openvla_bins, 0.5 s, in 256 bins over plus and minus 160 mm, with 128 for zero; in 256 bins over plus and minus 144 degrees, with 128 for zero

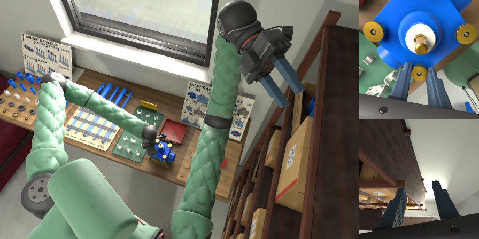R 213 -49 501, 41 83 -38, 20 -49 -85, 40. L -162 190 1509, -1 55 84, 21 82 -53, 24. Base. Camera 1482, 1 -55 -84

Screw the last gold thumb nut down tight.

128 128 128 128 128 128 94 128 128 128 128 128 128 90 128 128 128
